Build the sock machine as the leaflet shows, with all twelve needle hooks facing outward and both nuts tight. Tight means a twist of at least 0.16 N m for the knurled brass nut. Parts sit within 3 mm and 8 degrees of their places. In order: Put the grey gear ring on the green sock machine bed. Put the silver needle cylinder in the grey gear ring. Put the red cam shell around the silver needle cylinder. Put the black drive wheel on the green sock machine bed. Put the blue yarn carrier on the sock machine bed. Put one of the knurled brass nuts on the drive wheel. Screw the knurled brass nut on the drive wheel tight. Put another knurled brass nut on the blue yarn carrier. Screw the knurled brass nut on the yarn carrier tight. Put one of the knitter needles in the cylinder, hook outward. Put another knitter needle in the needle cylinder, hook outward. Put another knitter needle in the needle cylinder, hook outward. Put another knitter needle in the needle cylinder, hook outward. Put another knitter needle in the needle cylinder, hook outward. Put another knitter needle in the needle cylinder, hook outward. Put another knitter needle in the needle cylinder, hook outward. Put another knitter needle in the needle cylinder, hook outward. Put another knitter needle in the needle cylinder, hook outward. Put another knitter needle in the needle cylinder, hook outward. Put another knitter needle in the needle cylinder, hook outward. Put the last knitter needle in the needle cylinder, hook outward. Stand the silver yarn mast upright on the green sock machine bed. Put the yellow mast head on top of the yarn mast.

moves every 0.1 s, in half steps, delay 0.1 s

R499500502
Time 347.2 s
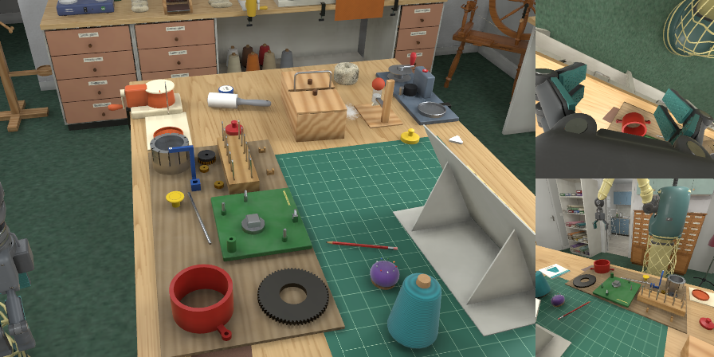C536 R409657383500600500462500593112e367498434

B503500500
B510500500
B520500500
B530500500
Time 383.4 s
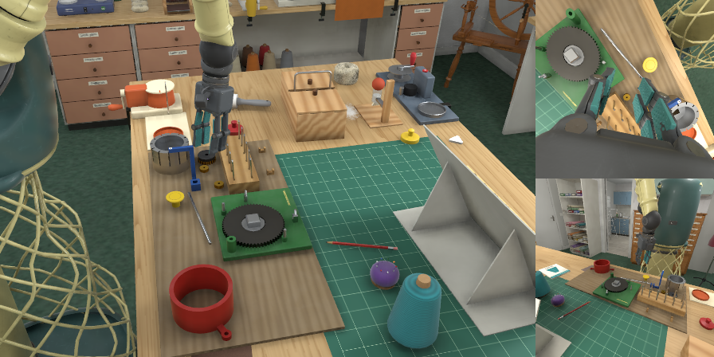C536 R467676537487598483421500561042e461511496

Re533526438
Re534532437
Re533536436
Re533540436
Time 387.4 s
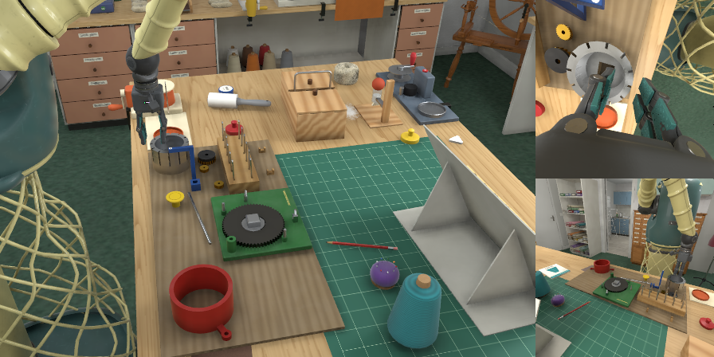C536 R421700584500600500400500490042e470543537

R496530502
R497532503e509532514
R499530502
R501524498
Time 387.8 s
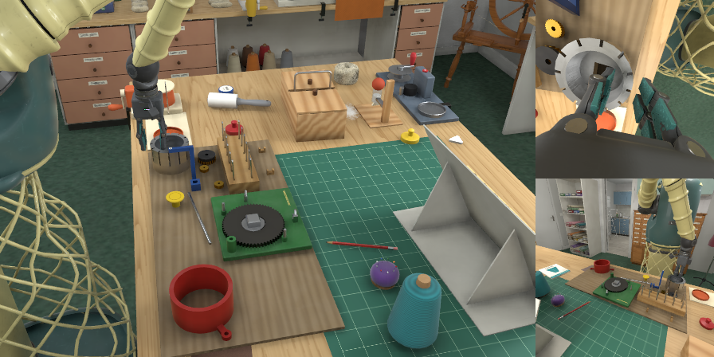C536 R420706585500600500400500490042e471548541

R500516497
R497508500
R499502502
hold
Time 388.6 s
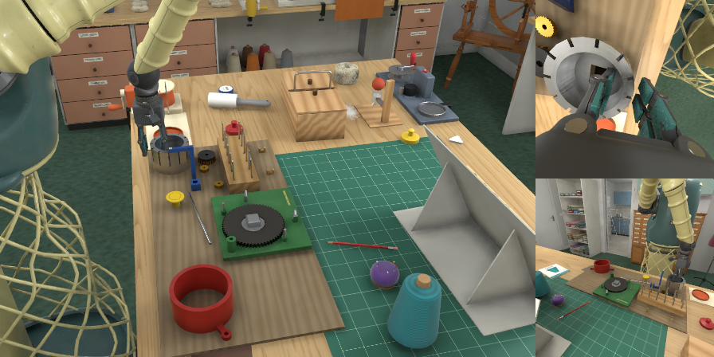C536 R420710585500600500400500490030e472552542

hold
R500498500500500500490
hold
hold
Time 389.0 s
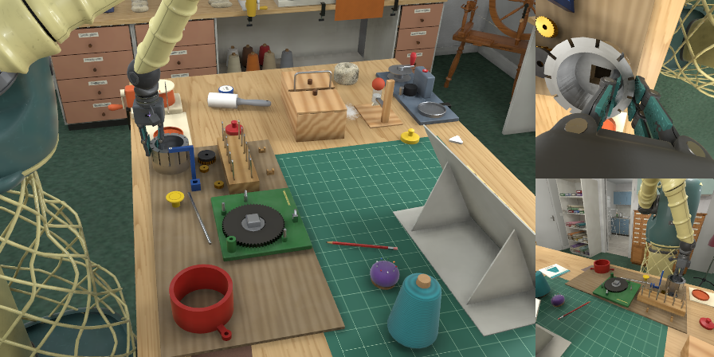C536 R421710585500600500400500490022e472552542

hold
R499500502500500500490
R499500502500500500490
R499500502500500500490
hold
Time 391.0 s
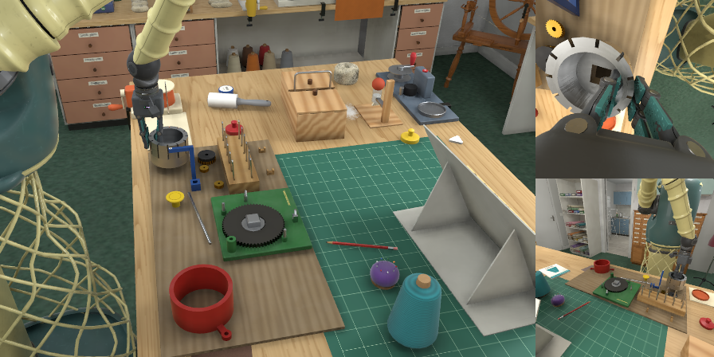C536 R420702585498600499400498491022e471545538

hold
R500494500501500496500
hold
hold
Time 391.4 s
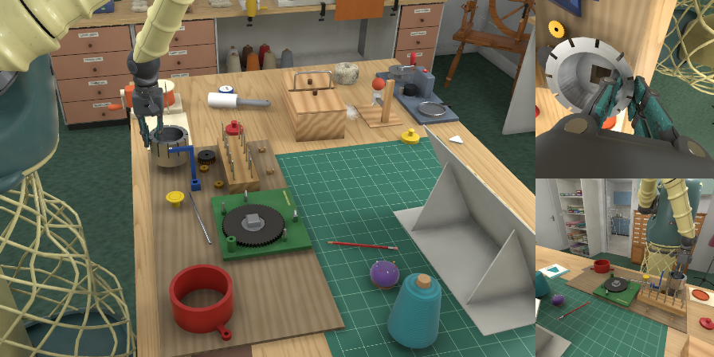C536 R421702585499600500400499490022e471545538

R500476500500500494500
R500458500e495474485
R499442502e493462472
R500434500e487452467
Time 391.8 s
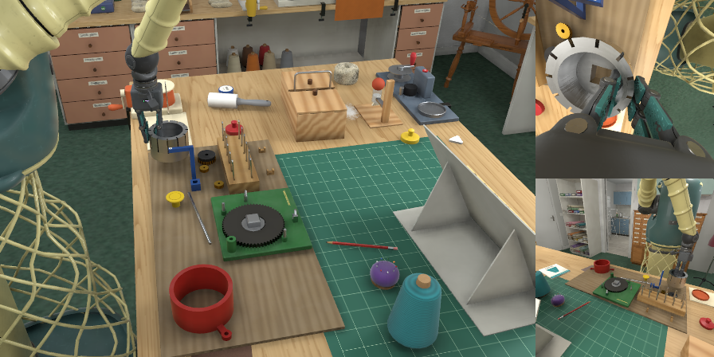C536 R421696585500600499400500491022e470541535

R500428500e482444463
R500426500e483446461
R501428498e486450458
R507434492e487456454
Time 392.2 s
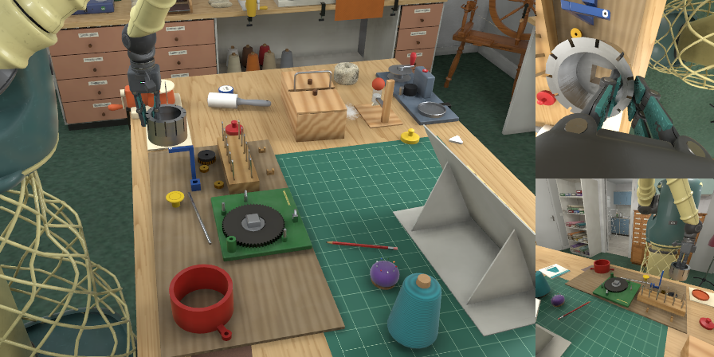C536 R421683585500600499400500491022e469533528

R513448482e491464452
R522460474503498497500e495470451
R530474465501496496500
R538482456
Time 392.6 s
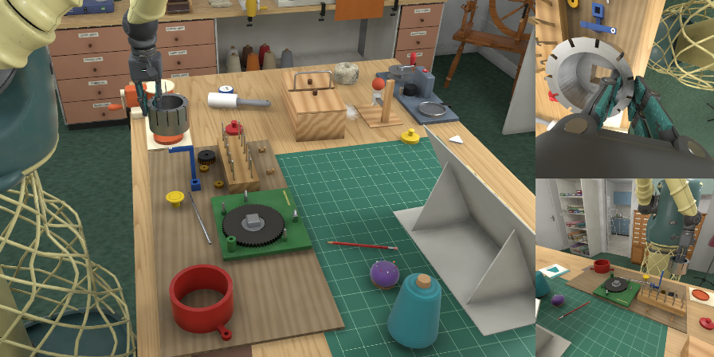C536 R425674579500600500401500489022e469525514

R541490451500498494500
R542492452
R542494449500496494500e510498437
R542492449e508500433
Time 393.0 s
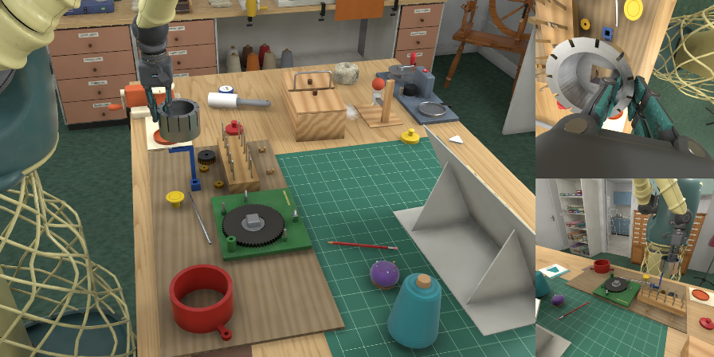C536 R433674570501600500401501488022e471523505

R543492448501496496500e503494436
R545492449
R542492449500498494500
R541492451500498494500
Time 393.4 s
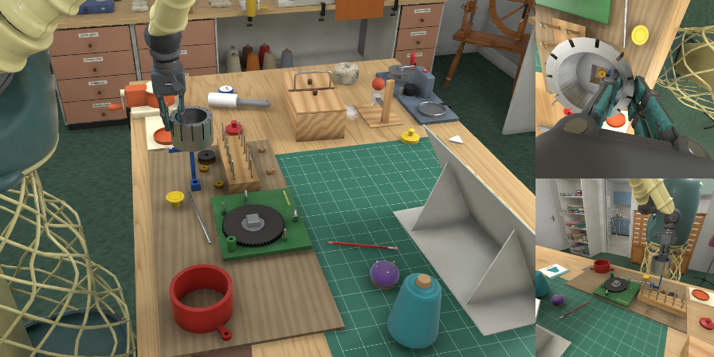C536 R443674559501600501401501485022e473524489

R541492451500496494500
R542490449e494500434
R542490449500498494500
R544492450500496494500
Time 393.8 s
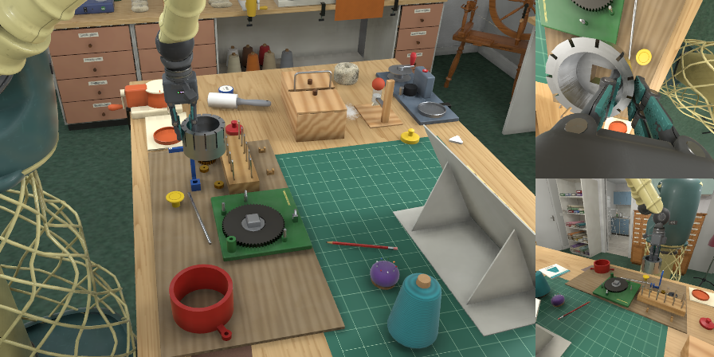C536 R453674546502600500402502482022e473524471

R542492452
R541492453500498494500e489504437
R541498451500498494500
R541504448501498496500
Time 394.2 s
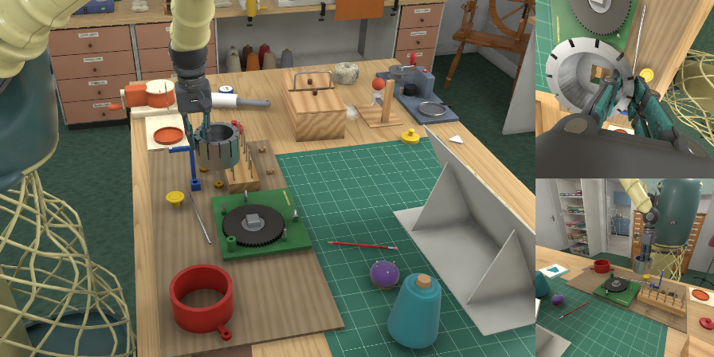C536 R461674537503600500402503480022e472525460

R539508449
R535510451
R534514452e494518455
R535516451
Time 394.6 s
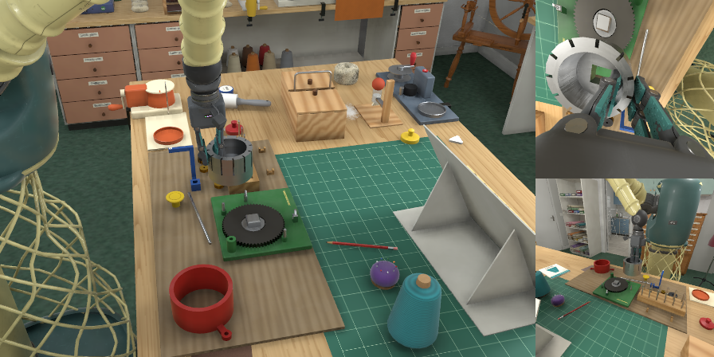C536 R471679524503600501402503480022e471530446

R535516451
R535516451
R535516451e493520459
R532514454
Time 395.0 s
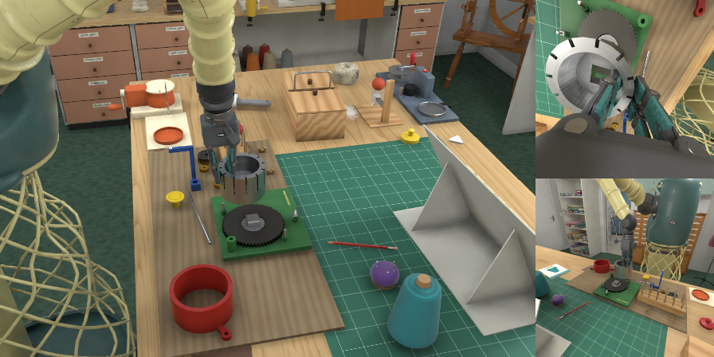C536 R479684513503600501402503480022e470534436

R525510463
R517504475
R508502488
R501504498
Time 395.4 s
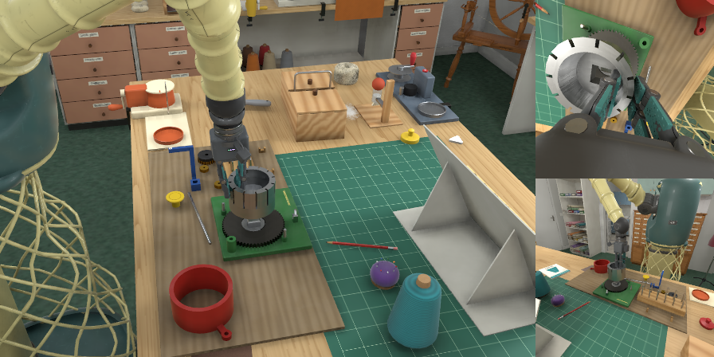C536 R483688507503600501402503480022e470536432

R497510503e508514507
R499514502
R500518500
R499516502
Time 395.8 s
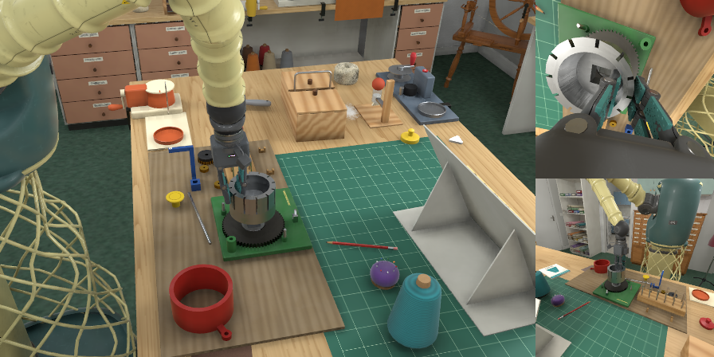C536 R483693507503600501402503480022e473540433

R499510502
R497504500
hold
hold
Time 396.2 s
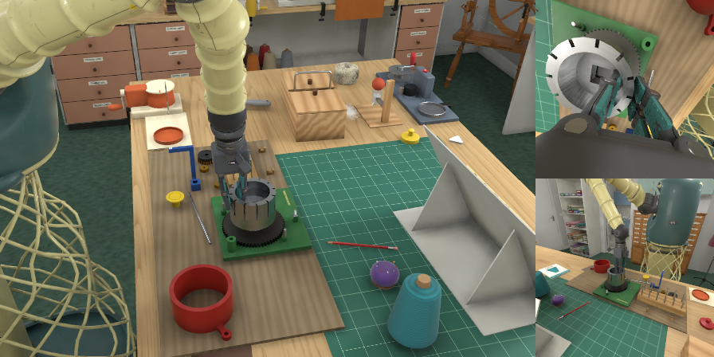C536 R483696507503600500402503480022e474542435

hold
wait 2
R497490503
hold
hold
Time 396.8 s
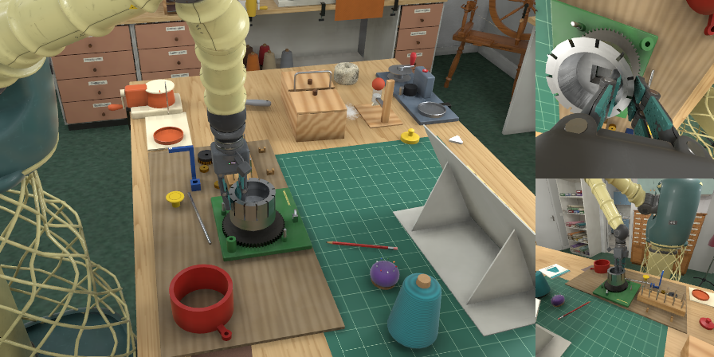C536 R482696507503600501402503480022e474542435

hold
R502492501
R502496501
R500500500
R500502500
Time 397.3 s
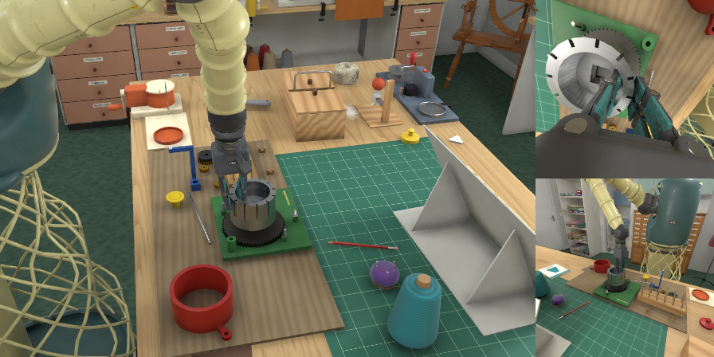C536 R483697507503600500402503480022e475542435

R499502502
R499502502
R499500502
R499500502
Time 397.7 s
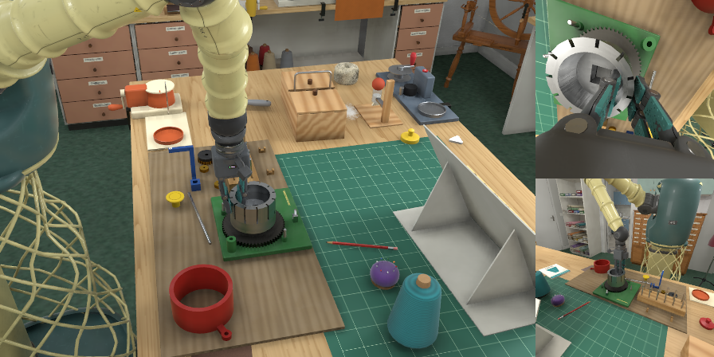C536 R483699507503600500402503480022e476544436

R499502502e503512500
R499502502
R499500502501500496500
R500496500
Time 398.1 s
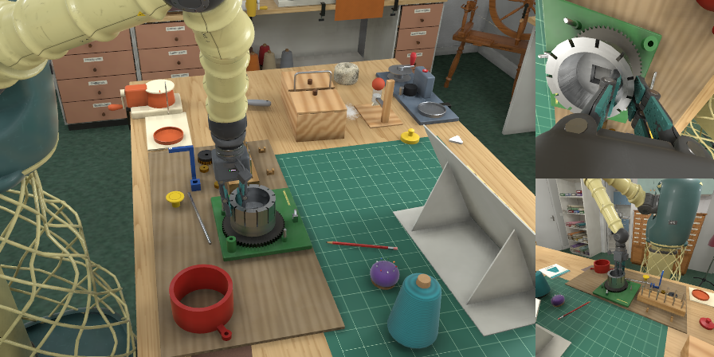C536 R483701507503600500402503480022e477546437

hold
hold
hold
R500492503
R500494503
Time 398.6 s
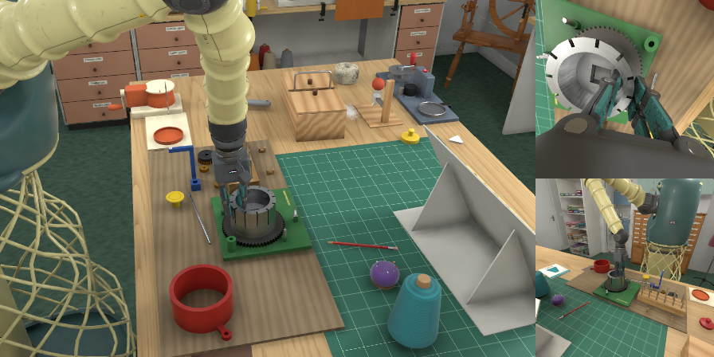C536 R483702507503600501402503480022e478546437

R499496502
R499498502
R499500502
hold
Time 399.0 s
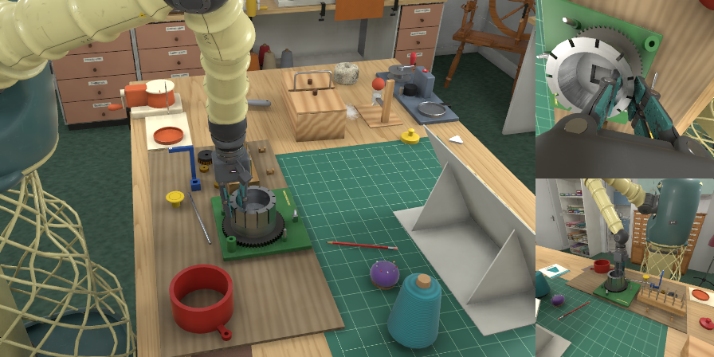C536 R483702507504600500402504480022e478546437

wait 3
R499498502
R499496502
R499492502
R499488502
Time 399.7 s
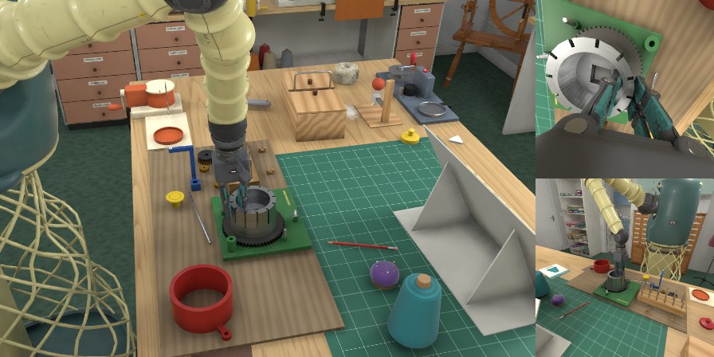C536 R483702507503600500402503480022e478546437

R499484502
R499484502
hold
R499490502
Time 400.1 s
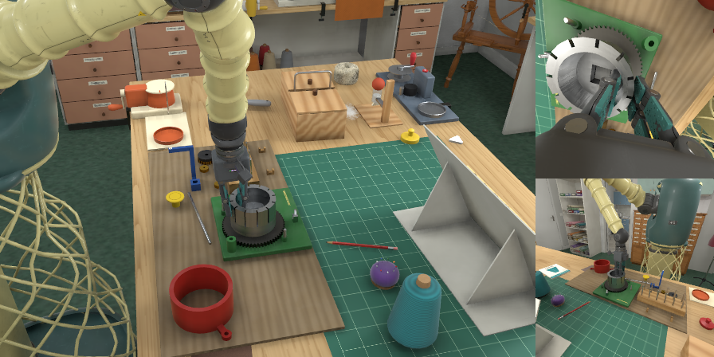C536 R483701507503600500402503480022e477545437

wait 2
R499492502
R499494502
R499498502
R500500500
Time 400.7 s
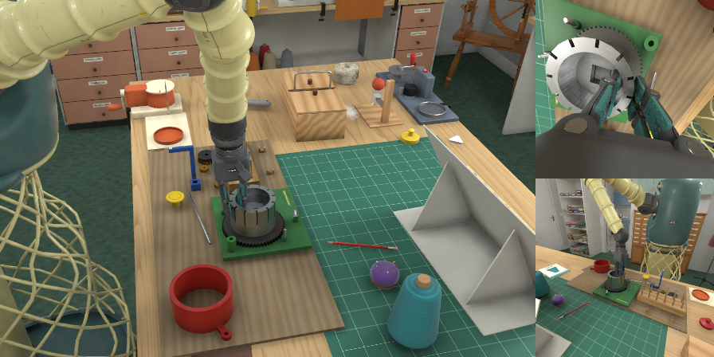C536 R483701507504600500402504480022e477545437

R500500500
R500500500
R500504500e503514497
R500508500
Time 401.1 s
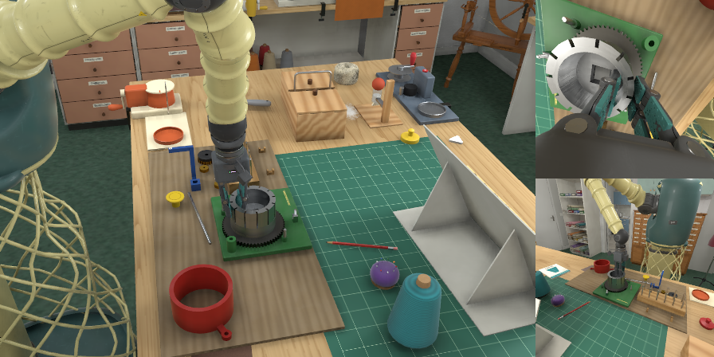C536 R483702507503600500402503480022e478546438

R500512500
hold
hold
hold
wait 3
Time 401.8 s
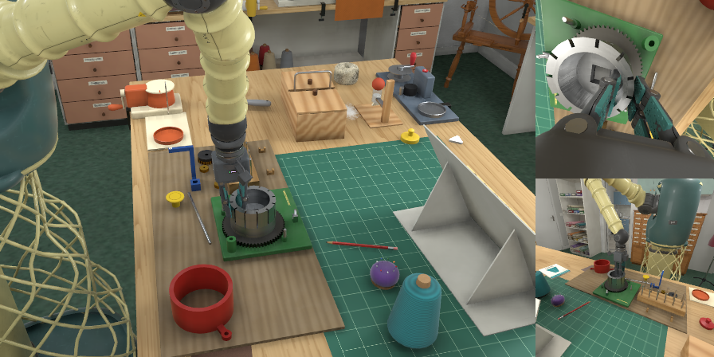C536 R483702507503600500402503480022e478546438

hold
R500508500
R500506500
R500502500
R500498500
R500494500
R500490500
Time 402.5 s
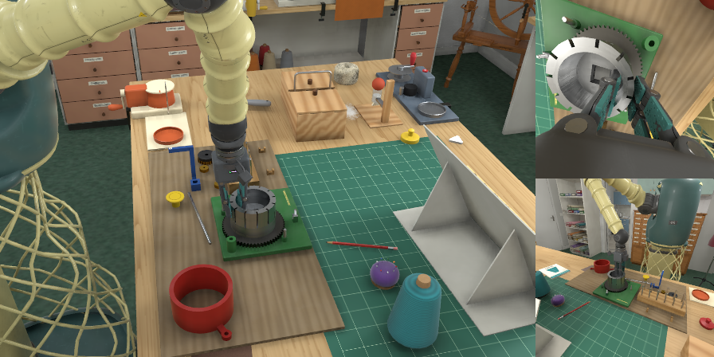C536 R483702507503600500402503480022e478546437

R500488500
R499486502
R499484502
hold
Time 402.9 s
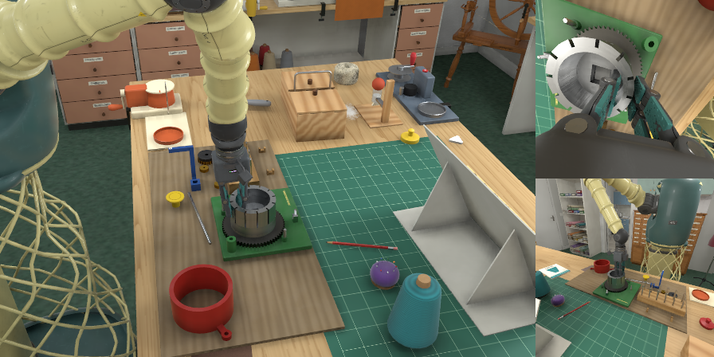C536 R483701507503600501402503480022e477545437

hold
R499492502
hold
hold
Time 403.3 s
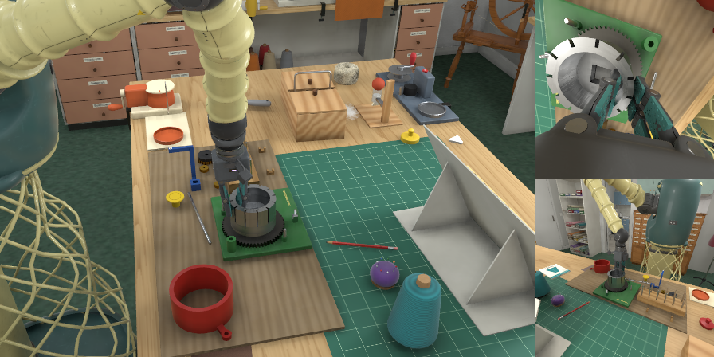C536 R483701507503600501402503480022e477545437

R499496502e501508498
R499500502
R499498502
hold
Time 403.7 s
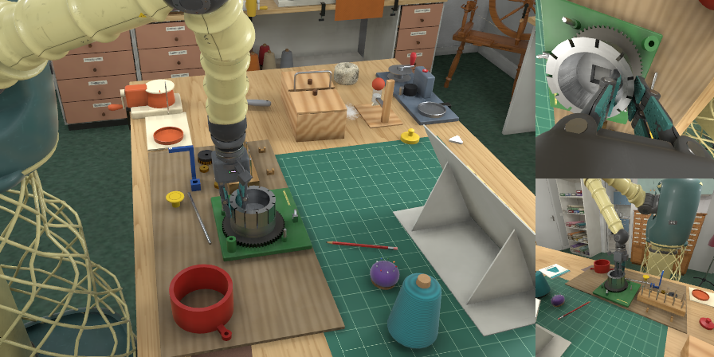C536 R483702507503600500402503480022e478546437

hold
R499500502500500500514
R499500502500500500508
hold
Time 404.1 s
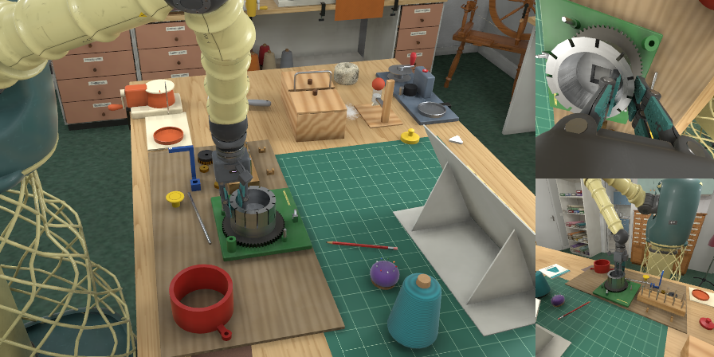C536 R483702507503600500402503480031e478546438

hold
R501500498501500498508
R500500500
hold
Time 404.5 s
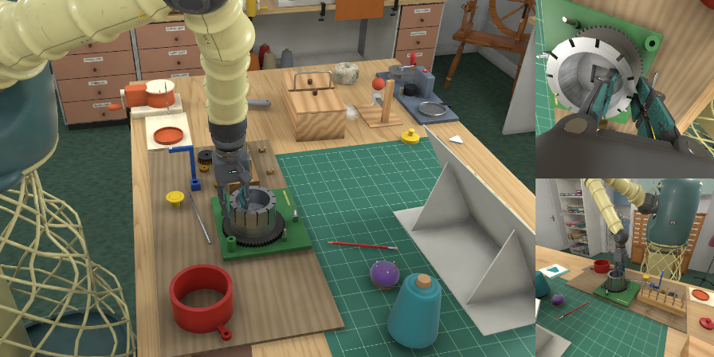C536 R483702507504600501402504480038e478546437

hold
hold
hold
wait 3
R500482500
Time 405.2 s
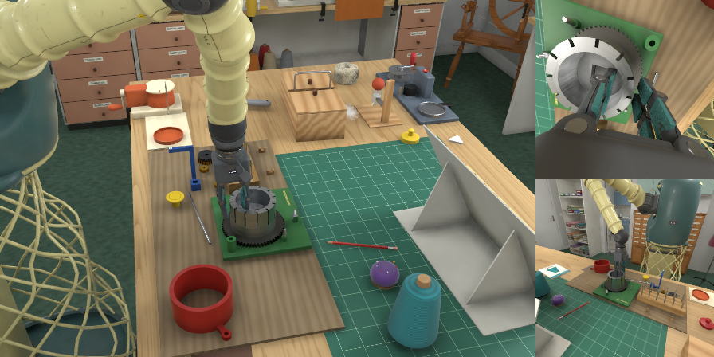C536 R483702507504600501402504480038e478546437

R500462500e479474487
R498444499
R494436495e463458473
R492440485499496502500
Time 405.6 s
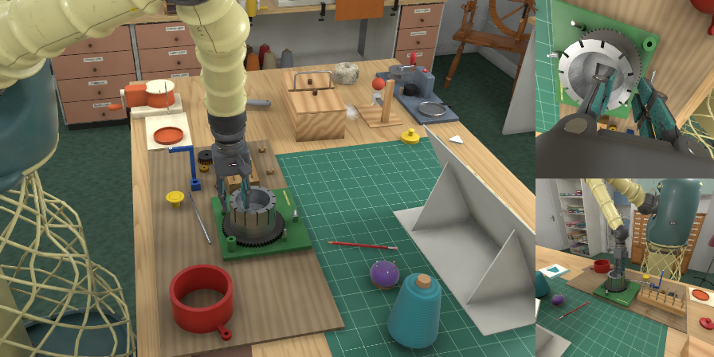C536 R483693507504600501402504480038e471539432

R488456471499494502500
R483476456499490502500e461488447
R478490441499488502500
R474498432499486502500
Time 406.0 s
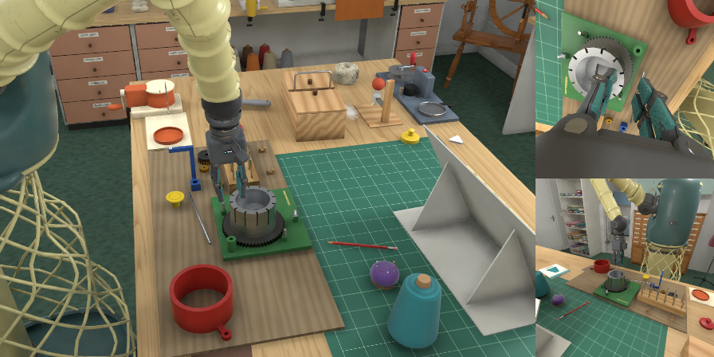C536 R480685499503600501403503474038e462535421

R473500431499486502500e461500439
R470502431497486500500
R470502431497486500500e452498442
R471500427499484502500
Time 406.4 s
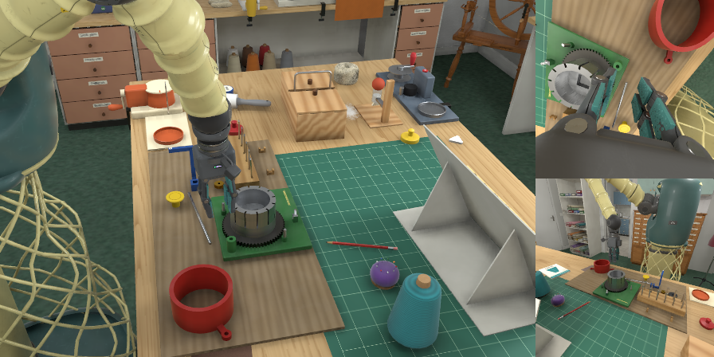C536 R474685484503600501407503464038e453535407

R472500425499484502500
R473500428497486500500e449482464
R473502431496486502500
R473500431497486503500e470448516
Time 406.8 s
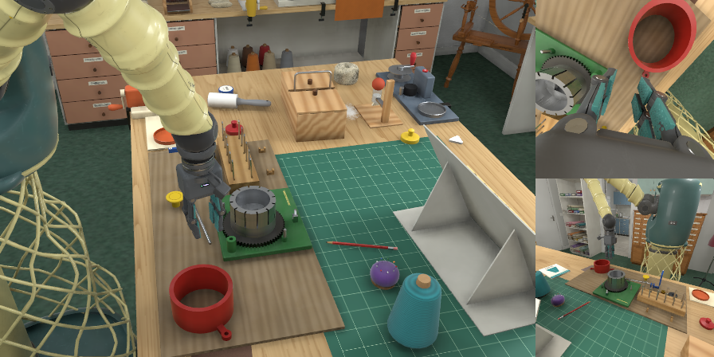C536 R468686468502600501411502454038e441532398

R474500429497486503500e488424556
R474502429497486500500e501422578
R473506434497486500500e509438577
R476516439499488502500e516470551
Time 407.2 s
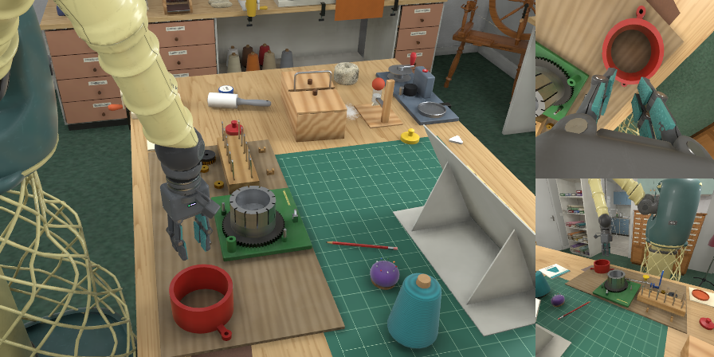C536 R463686455501600501416501446038e439520408

R480532447499492502500e524502524
R483550456
R488558465
R490550475
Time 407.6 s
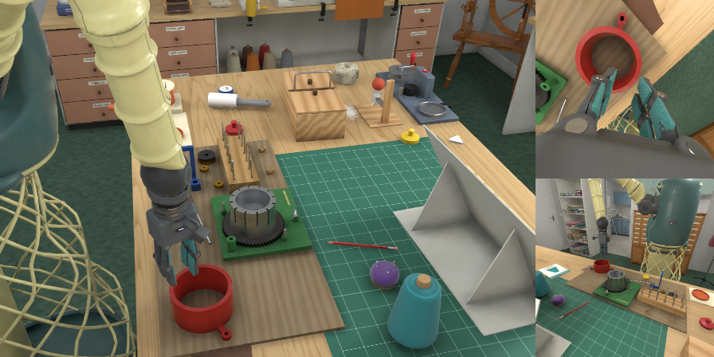C536 R458693443500600500420500441038e442520411

R490534484
R494516495
hold
hold
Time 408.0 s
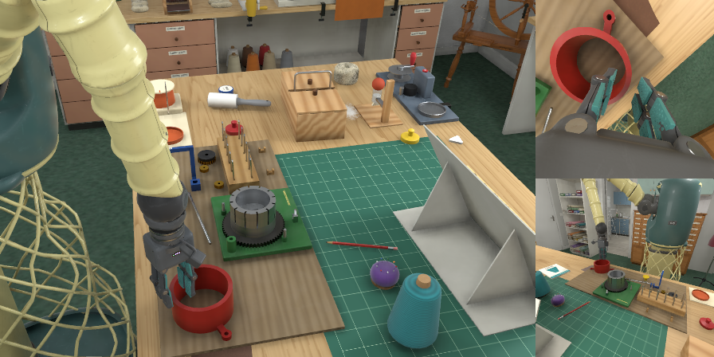C536 R456701439500600500420500441038e442530401

hold
R501504498
R501512496
R500516497
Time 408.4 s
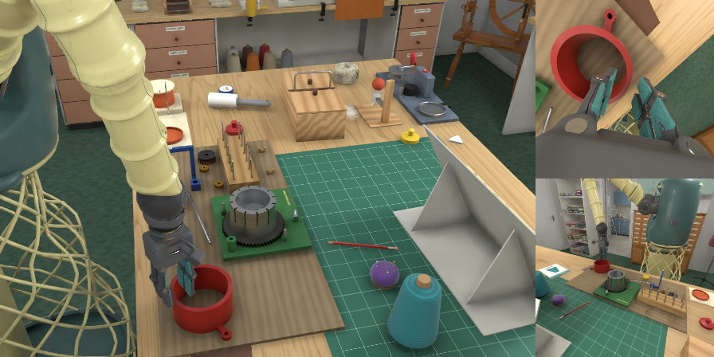C536 R456701439500600500420500441038e442530401

R498518499
R497520500
R497520500
R500516500
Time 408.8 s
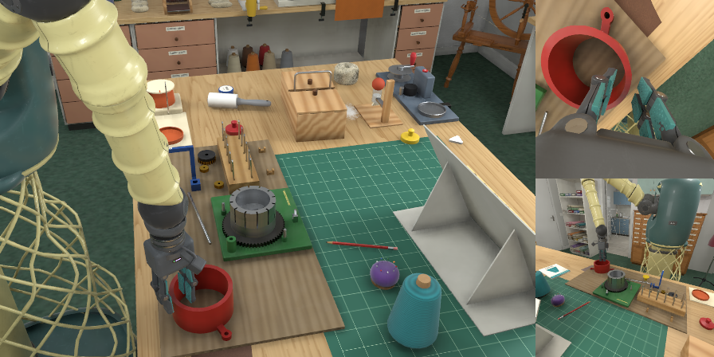C536 R456706439500600500420500441038e443537396

R500512500
hold
hold
hold
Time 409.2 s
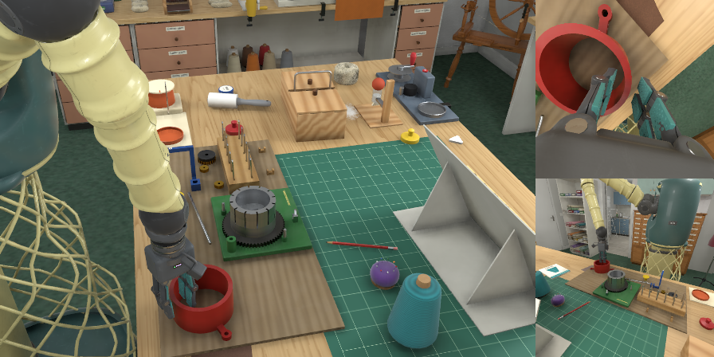C536 R456708439500600500420500441038e443539395

R499500502500500500486
hold
hold
hold
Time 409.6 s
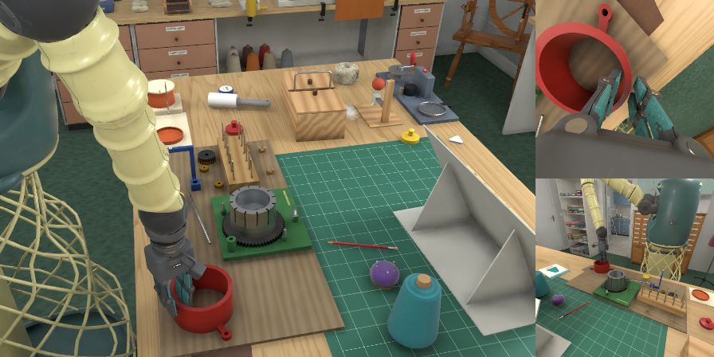C536 R456708439500600500420500441024e443539395

R499498502500500500488
hold
hold
hold
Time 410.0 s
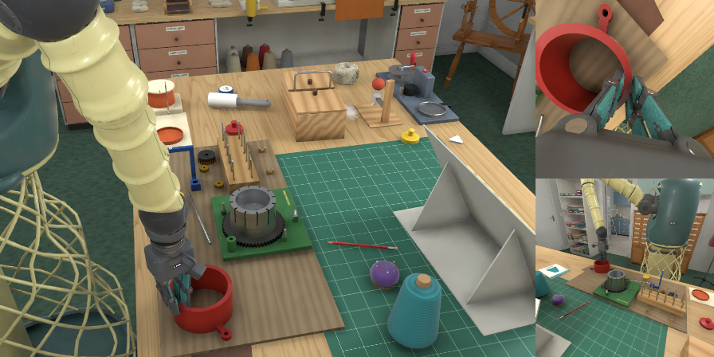C536 R456708439500600500420500441014e443539395

R502498501500500500493
R502498501500500500493
R502498501500500500493
R499498502
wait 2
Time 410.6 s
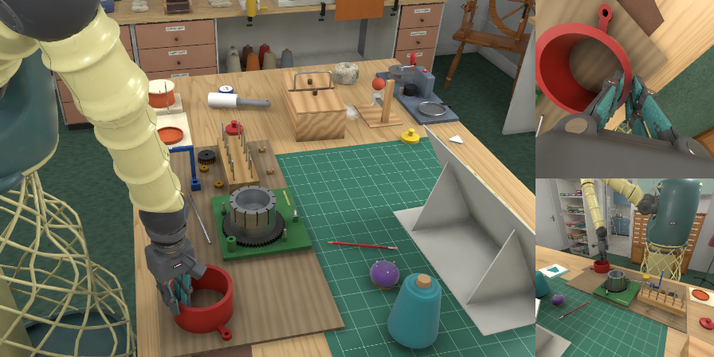C536 R456708439500600500420500441014e443539395

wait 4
R499494502
R500490503
R502482501
R502478501
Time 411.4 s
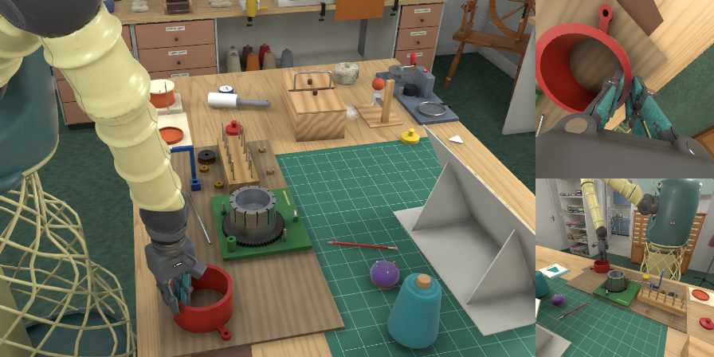C536 R457708439499600500420499441014e444538396

R500476503
R500472503
R502476501
R502482501
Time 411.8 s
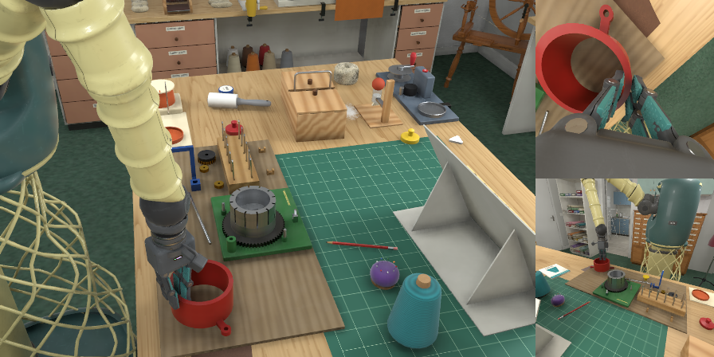C536 R457703439499600500420499441014e444531402

hold
R499494502503500497500
R499494502
hold
